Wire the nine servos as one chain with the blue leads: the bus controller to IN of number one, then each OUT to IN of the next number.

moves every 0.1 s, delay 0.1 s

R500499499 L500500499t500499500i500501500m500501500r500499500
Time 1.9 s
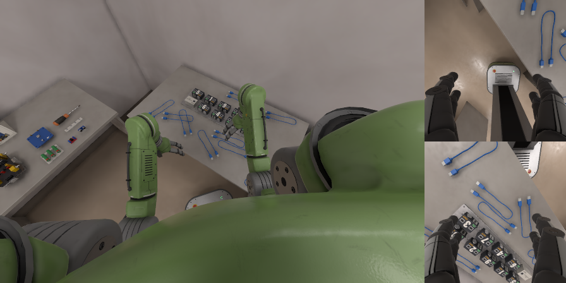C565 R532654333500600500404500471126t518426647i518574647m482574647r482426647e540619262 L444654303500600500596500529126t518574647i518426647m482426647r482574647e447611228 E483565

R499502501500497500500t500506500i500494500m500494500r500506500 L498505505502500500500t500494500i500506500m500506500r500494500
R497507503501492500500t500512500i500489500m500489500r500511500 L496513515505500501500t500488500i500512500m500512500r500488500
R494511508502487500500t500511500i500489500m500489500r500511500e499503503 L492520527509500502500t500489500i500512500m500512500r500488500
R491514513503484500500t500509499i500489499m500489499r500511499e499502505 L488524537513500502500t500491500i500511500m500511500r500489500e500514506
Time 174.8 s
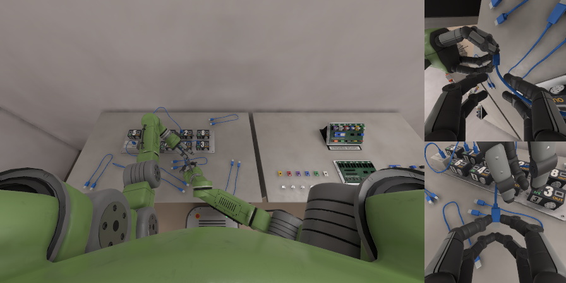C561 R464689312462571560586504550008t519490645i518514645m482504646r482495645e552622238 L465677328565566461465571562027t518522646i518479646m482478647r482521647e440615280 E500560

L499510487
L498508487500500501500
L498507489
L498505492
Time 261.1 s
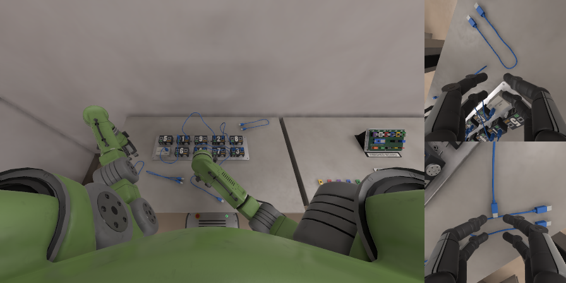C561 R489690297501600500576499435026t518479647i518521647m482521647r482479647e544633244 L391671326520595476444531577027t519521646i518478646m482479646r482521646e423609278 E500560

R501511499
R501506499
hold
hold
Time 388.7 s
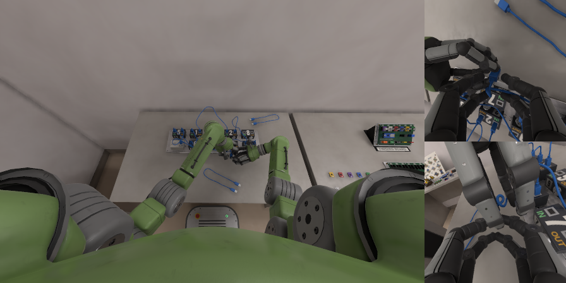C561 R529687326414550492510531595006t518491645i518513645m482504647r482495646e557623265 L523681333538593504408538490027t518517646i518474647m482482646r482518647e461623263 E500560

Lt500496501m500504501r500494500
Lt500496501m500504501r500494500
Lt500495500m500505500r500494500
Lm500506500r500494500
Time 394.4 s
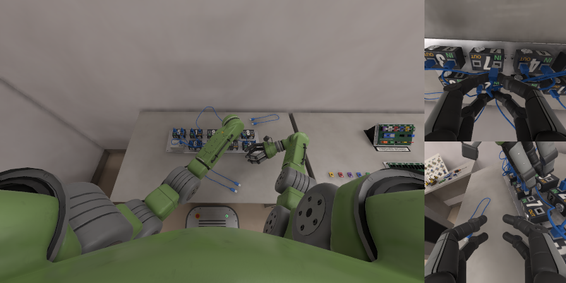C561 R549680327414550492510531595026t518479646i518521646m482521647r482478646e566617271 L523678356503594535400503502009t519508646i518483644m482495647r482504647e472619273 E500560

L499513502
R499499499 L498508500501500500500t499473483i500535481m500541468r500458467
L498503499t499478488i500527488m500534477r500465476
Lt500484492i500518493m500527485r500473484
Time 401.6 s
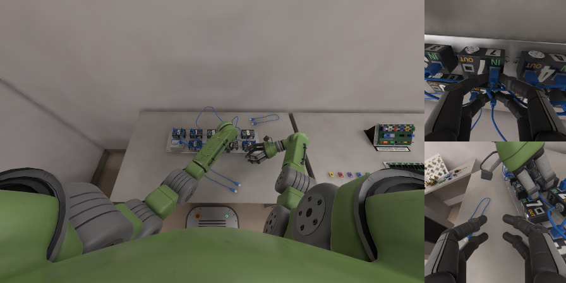C561 R549680327414550492510531595026t518479646i518521646m482521647r482478646e566617271 L521689358511592537401511501015t518514645i518483645m482491645r482509645e470623272 E500560

L499499499t500506501i500496501m500492501r500508501
Lt500501500i500499500
L498498499t500502500i500497500m500496500r500505500
L496492499t500507500i500492500m500491500r500511500
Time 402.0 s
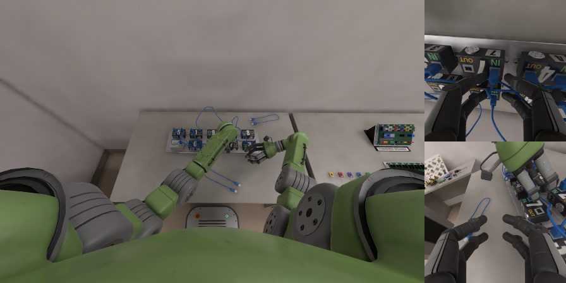C561 R549680327414550492510531595026t518479646i518521646m482521647r482478646e566617271 L521689358510592537401511501028t518522647i518478647m482479647r482520647e470623272 E500560

L494484500t500514500i500487500m500486500r500519499
L492476499t500520500i500483500m500483500r500525499
L491472498t500525499i500482500m500481500r500528498
L493469496t500524498i500485500m500485500r500525497
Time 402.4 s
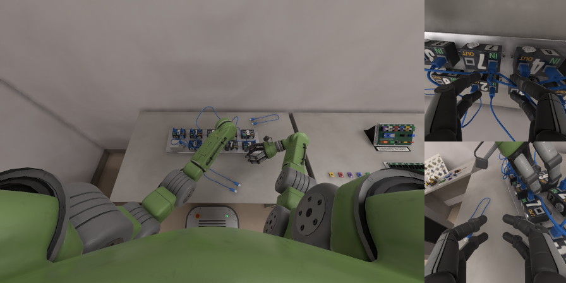C561 R549680327414550492510531594026t518479646i518521646m482521647r482478646e565617271 L519681358511592538401511501058t518538647i518464647m482464647r482541646e468622271 E500560

L495468494t500519498r500518497
L497468493t500511498r500507499
L498469494t500496501r500493502
L498470493t500490502r500488503
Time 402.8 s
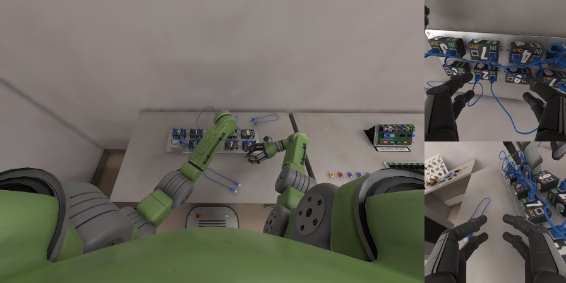C561 R549680327414550492510531595026t518479646i518521646m482521647r482478646e566617271 L518668356511592538401511501091t518560645i518453647m482453647r482561644e467619269 E500560

L498469494t500490502r500489502
L498469493t500494501
L498469493
L498475494
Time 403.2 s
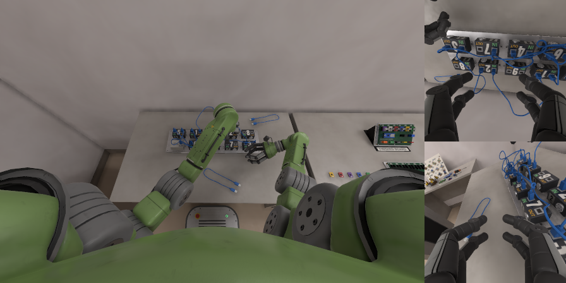C561 R549680327414550492510531594026t518479646i518521646m482521647r482478646e566617271 L517654353511592538401511501081t518549647i518452647m482452647r482549646e467616268 E500560

L498482496
L498491498
L499497499
hold
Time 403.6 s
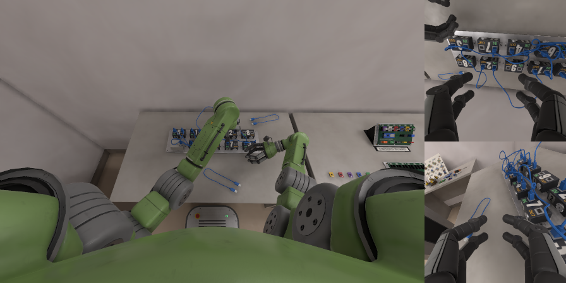C561 R549680327414550492510531595026t518479646i518521646m482521647r482478646e566617271 L517648352510592537401511501080t518548647i518452647m482452647r482549646e467613269 E500560

hold
B500499500
B499495500
B498487500
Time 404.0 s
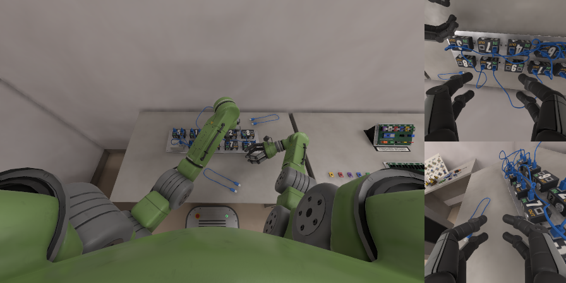C561 R549680327414550492510531594026t518479646i518521646m482521647r482478646e566617271 L517648352510592537401511501080t518548647i518452647m482452647r482549646e467613269 E500560

B496478500
B494470500
B493462500
B492455499
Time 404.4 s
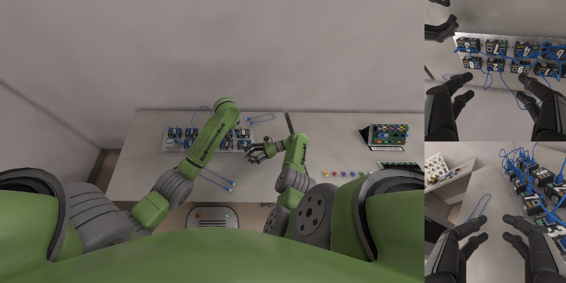C561 R550680327414551492510531594026t518479646i518521646m482521647r482478646e565617271 L517648352511592537401511501080t518548647i518452647m482452647r482549646e467613269 E500560

B491450499
B490446500
B490444500
B490443500
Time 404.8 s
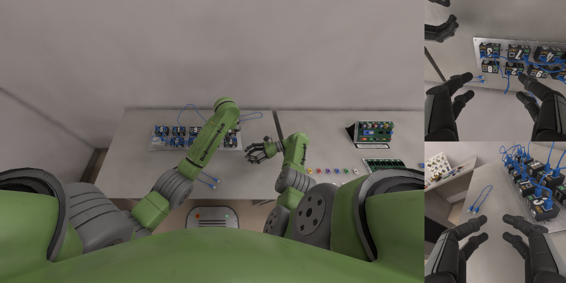C561 R549680327414550492510531595026t518479646i518521646m482521647r482478646e563617272 L517648352510592537401511501080t518548647i518452647m482452647r482549646e464613269 E500560

B490444500
B490446500
B490449499
B491454499
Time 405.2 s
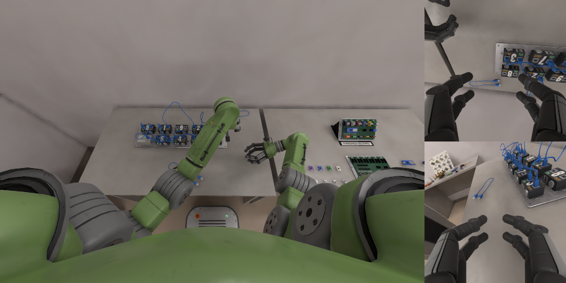C561 R549680327414550492510531595026t518479646i518521646m482521647r482478646e562617272 L516648352510592537401511501080t518548647i518452647m482452647r482549646e464613269 E500560

B493461500
B494468500
B496476500
Le501505501 B497485500
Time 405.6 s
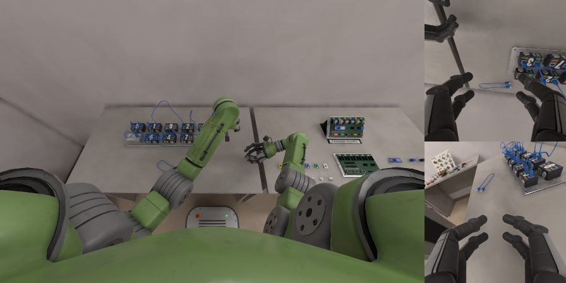C561 R548680327414550492510531595026t518479646i518521646m482521647r482478646e562617272 L516648353510592537401511501080t518548647i518452647m482452647r482549646e464613269 E500560

hold
hold
hold
R485500495500501495500 L486503497499500497500 B500500500
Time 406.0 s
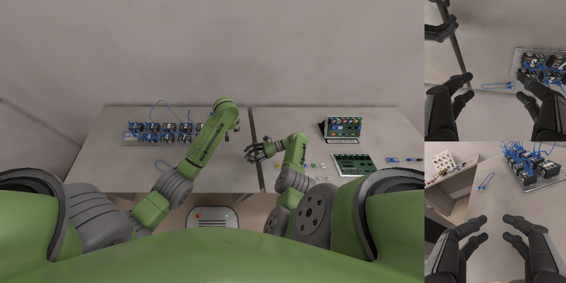C561 R548680327414550492510531595026t518479646i518521646m482521647r482478646e564617271 L516648353510592537401511501080t518548647i518452647m482452647r482549646e466614269 E500560

R473502491499501490500 L474508495497499493500
R459503487498502486500 L461512492496498490500
R450502485499502483500 L452514490495498488500
R445502484499503482500 L448516490495498487500
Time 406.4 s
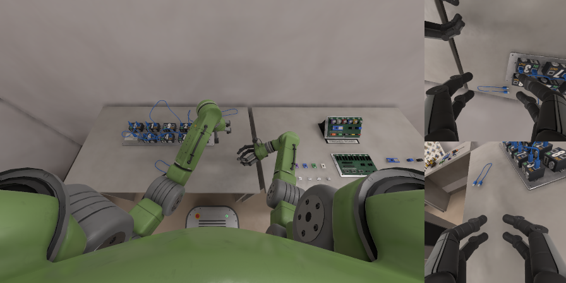C561 R535681323423564493517531594026t518479646i518521646m482521647r482478646e556619262 L504652350520592533402522498080t518548647i518452647m482452647r482548646e460617264 E500560

R445503485499503482500 L447516492494498487500
R446504486499503483500i500501500 L448517493494498488500
R447504487500504483500 L450517493494498488500i500502500m500503500r500497500
R448504486500504483500 L451517492493498488500t500494500i500508500m500508500r500491500
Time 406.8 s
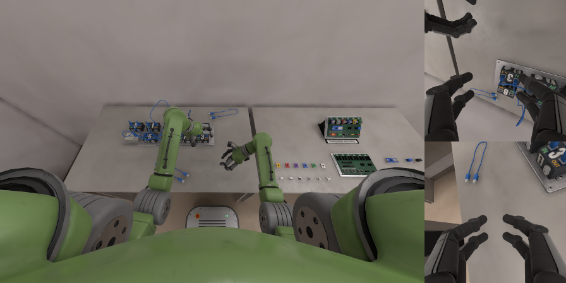C561 R513683318444583495529526592026t518479646i518521646m482521647r482478646e548619247 L482659347537589526409540493080t518548647i518452647m482452647r482548646e451620257 E500560

R447504485500504483500 L451517491493498488500t500490500i500512500m500512500r500488500
R446504485500504483500 L450517491493498488500t500490500i500512500m500512500r500488500
R445504485500504483500 L449517491493498489500t500491500i500512500m500512500r500488500
R445504485500504483500 L449517492493498489500t500489500i500512500m500512500r500488500
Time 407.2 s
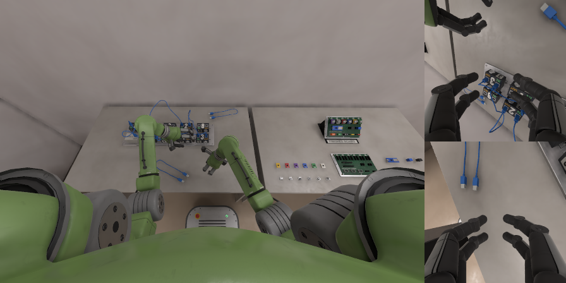C561 R490686312468595497540517590027t518479646i518522646m482521647r482478646e545618244 L461667344553583518418556485059t518538647i518464647m482464647r482536646e445621257 E500560

R446505486501504483500 L451517492493498489500t500488500i500512500m500512500r500488500
R447508486501504483500 L460513493494499491500t500488500i500506500m500505500r500494500
R451511487501504484500 L472509495496500494500t500494500i500506500m500505500r500495500
R469515491501503490500 L486504496t500497499i500505499m500504499r500496499
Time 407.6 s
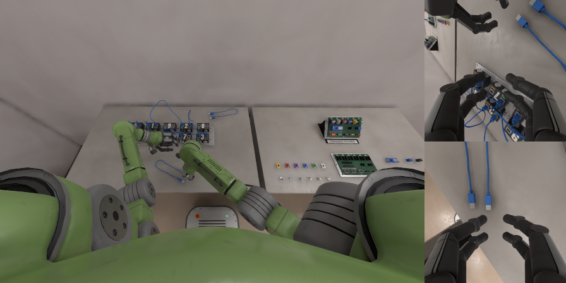C561 R468689306494600499548504587027t518479646i518522646m482521647r482478646e532616255 L442673341565575512428566478033t518524647i518475647m482475647r482525646e437620264 E500560

R488517495501501496500 L497501497499500500500t500491497i500515496m500515496r500486496
R500512497 L503499498t500498500i500502500m500502500r500499500
R502506498 Lt500494499i500507498m500507498r500493499
Lt500503501i500494502m500494502r500505502
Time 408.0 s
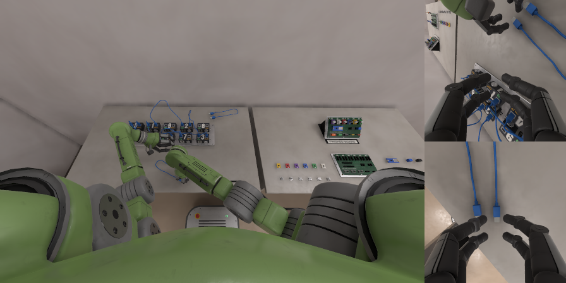C561 R462695305501600500550500587027t518479646i518522646m482521647r482478646e522615259 L440674340566574511429567478019t518519646i518484645m482483645r482518645e436619266 E500560

Lt500503501
hold
hold
R501500499
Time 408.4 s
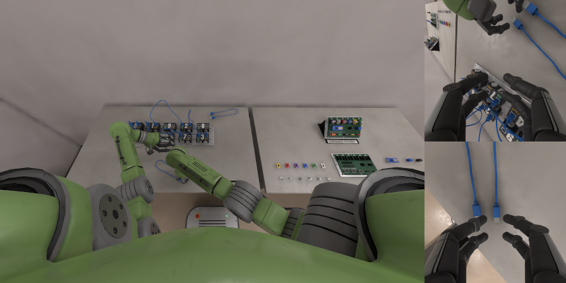C561 R462696305500600500550500587027t518479646i518522646m482521647r482478646e522616259 L440674340566574511429567477026t518521647i518479647m482479647r482521646e435619266 E500560

hold
hold
hold
R502499499
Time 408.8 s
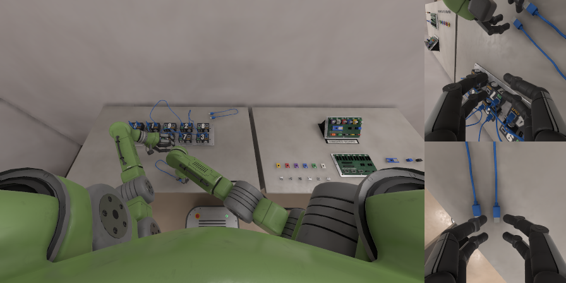C561 R462696305500600500550500587027t518479646i518522646m482521647r482478646e522616260 L440674340566574511429567477027t518522647i518479647m482479647r482521646e435619266 E500560

L502499500
R502499499
hold
hold
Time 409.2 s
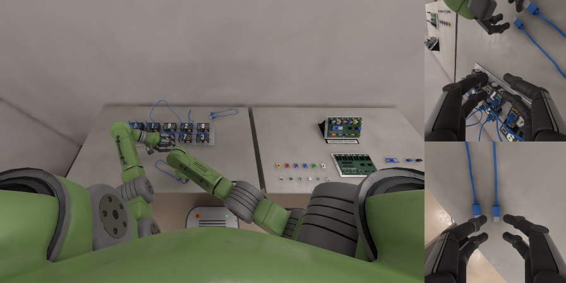C561 R463696305500600500550500587027t518479646i518522646m482521647r482478646e523616259 L441674341566574511429567477027t518522647i518479647m482479647r482521646e436619266 E500560

Re499505501
hold
hold
R502505500499500499500
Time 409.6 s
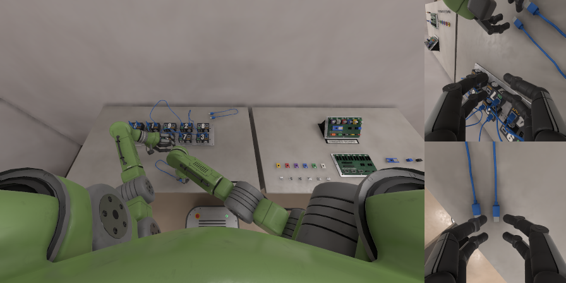C561 R463696305500600500550500587027t518479646i518522646m482521647r482478646e523616259 L440674341566574511429567477027t518522647i518479647m482479647r482521646e435619266 E500560

R503511501
R502514501500500499500
R501514500
R501510499
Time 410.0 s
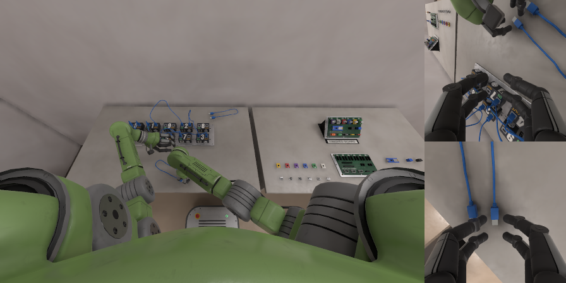C561 R463701305502600499550500587027t518479646i518522646m482521647r482478646e521617260 L440674341566574511429567477027t518522647i518479647m482479647r482521646e436619266 E500560

R501506499
hold
hold
hold
R501500499t501502500i500498500m500497500r500502500
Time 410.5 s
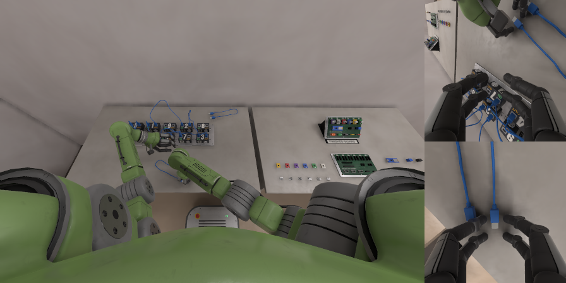C561 R463703305502600499550500587027t518479646i518522646m482521647r482478646e521618261 L440674341566574511429567477027t518522647i518479647m482479647r482521646e436619266 E500560

Rt500504500i500496500m500495500r500504500
Rt500504500
Rt500504500i500496500m500495500r500504500
Rt500504500i500496500m500495500r500504500
Rt500504500i500496500m500495500r500504500
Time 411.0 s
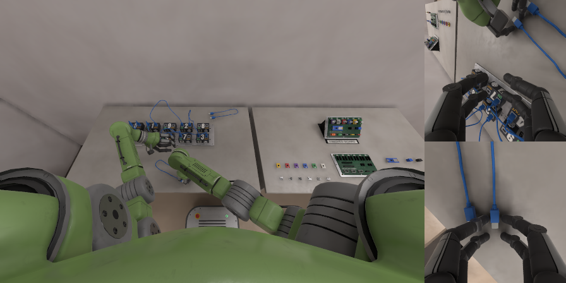C561 R463703305502600499550500587020t518482646i518519646m482517647r482482646e521618261 L441674341566574511429567477027t518522647i518479647m482479647r482521646e436619266 E500560

Rt500504500i500496500m500495500r500504500
Rt500504500i500496500m500495500r500504500
Rt500499500i500501500m500495500r500504500
Rt500499500i500501500m500495500r500504500
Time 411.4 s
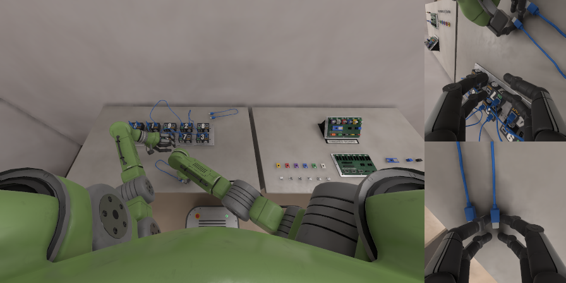C561 R463703305502600499550500587013t518486647i518515647m482511647r482487646e521618261 L441674341566574511429567477027t518522647i518479647m482479647r482521646e436619266 E500560

Rm500495500r500504500
Rr500504500
Rr500504500
Rr500505500
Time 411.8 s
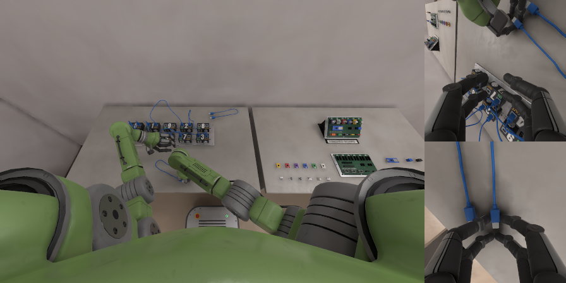C561 R463703305502600499550500587014t518486646i518516646m482506647r482491647e521618261 L440674341566574511429567477027t518522647i518479647m482479647r482521646e435619266 E500560

Rt500506498i500492497m500490495r500508496
Rt500518492i500475488m500474485r500524486
Rt500528484i500461476m500461470r500537472
Rt500529482i500460473m500459467r500539469
Rt500529482i500460473r500539469
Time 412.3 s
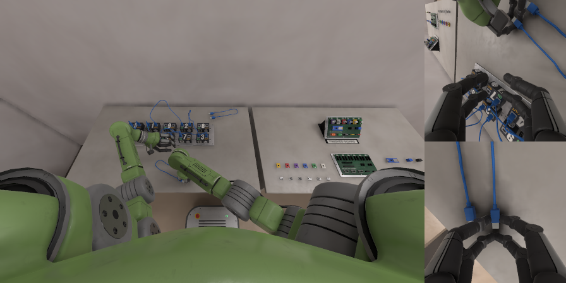C561 R463703305502600499550500587009t518488646i518513645m482503646r482494646e521618261 L441674341566574511429567477027t518522647i518479647m482479647r482521646e436619266 E500560

Rr500539470
Rt500528483
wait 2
R501488499499500501500e504501498
R501478500499499503500
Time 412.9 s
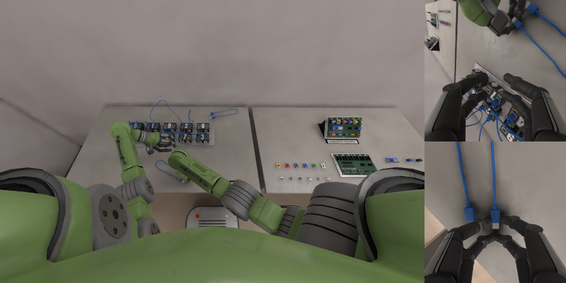C561 R463703305502600499550500587008t518489645i518513645m482503646r482494645e521618261 L441674340566574511429567477027t518522647i518479647m482479647r482521646e436619266 E500560

R503478502497497509500
R504481505496494515500
R506483513495492520500
R506485521494491523500
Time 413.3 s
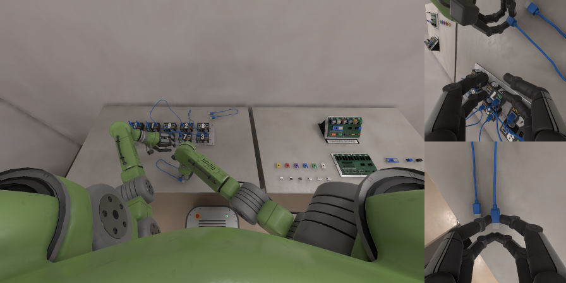C561 R464693307485599494543511589008t518489645i518513645m482503646r482494645e527618259 L441673341566574511429567477027t518522647i518479647m482479647r482521646e436619266 E500560

R506488525495490525500 L501500499
R506491527496490526500
R506493528497491526500 L504501499
R506494528498492525500 L509502499
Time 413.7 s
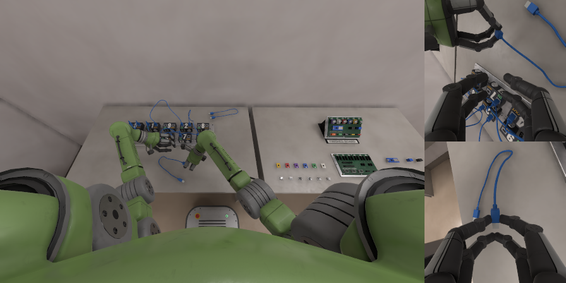C561 R465688318452586483522531593008t518489645i518513645m482503646r482494645e533620262 L441674340566574511429567477027t518522647i518479647m482479647r482521646e435619266 E500560

R505495524499494523500 L521507498
R504496519500495519500 L531511499
R503497511500497511500 L528510498
L519506498
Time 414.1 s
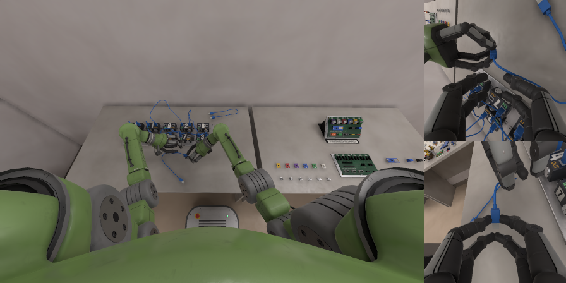C561 R466686328430567476503536593008t518489645i518513645m482503646r482494645e535621272 L450678340566574511429566477027t518522647i518479647m482479647r482521646e439621263 E500560

L509502499501499500500
R500500498501501500500
R500500499
hold
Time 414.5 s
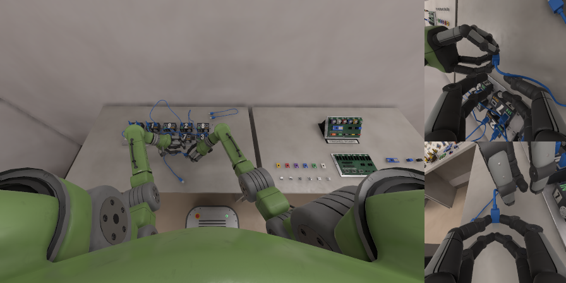C561 R466686328429567477503535593008t518489645i518513645m482503646r482494645e536621273 L453679340566574512429567477027t518522647i518479647m482479647r482521646e440622261 E500560

hold
hold
L505502494501501499500
L508505489501502498500t500499499
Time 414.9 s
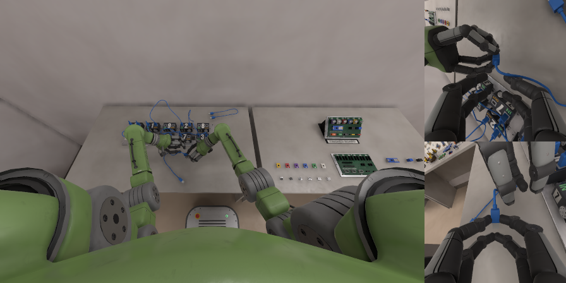C561 R466686328429567477503535593008t518489645i518513645m482503646r482494645e536621273 L453679340566574512429567477027t518522647i518479647m482479647r482521646e440622261 E500560

L510506487
L510505487
L509504489
L506503493
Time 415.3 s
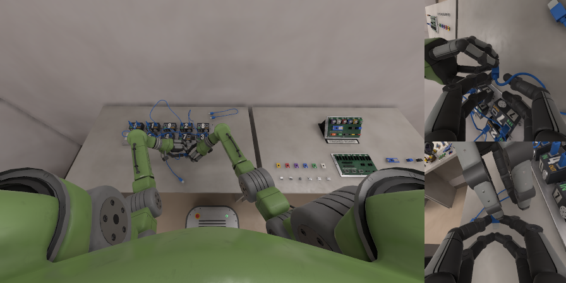C561 R466686328429567477503535593008t518489645i518513645m482503646r482494645e536621273 L457681335567573511430568479026t518521646i518479647m482479647r482521646e442624257 E500560

L503502496t500500501
Lt500501501
R500499499
Lt500495500i500505500m500505500r500496500
hold
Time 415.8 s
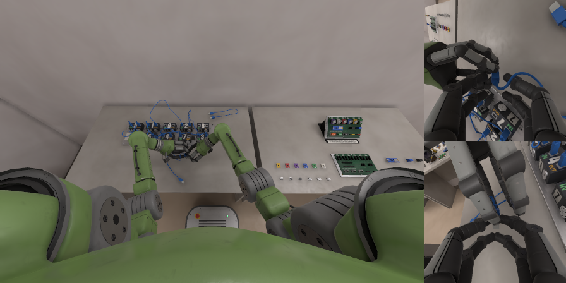C561 R466686328429567477503535593008t518489645i518513645m482503646r482494645e536621273 L458682334567573511430568479027t518521647i518479647m482479647r482521646e443624255 E500560

Lt500495500i500506500m500505500r500496500
Lt500495500i500506500m500505500r500496500
Lt500495500i500506500m500505500r500496500
Lt500495500i500506500m500505500r500496500
